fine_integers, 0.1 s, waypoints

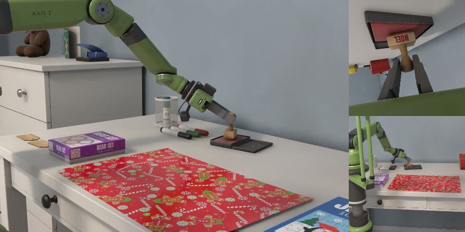R 625 310 69, 85 -6 -53, 7 100 0, 26. Camera 549 -886 306, -8 98 -19, 100 8 0
62464,30999,6881,802,21288,-409,2562

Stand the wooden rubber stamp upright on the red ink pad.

62415,30962,6471,763,21304,-381,4973
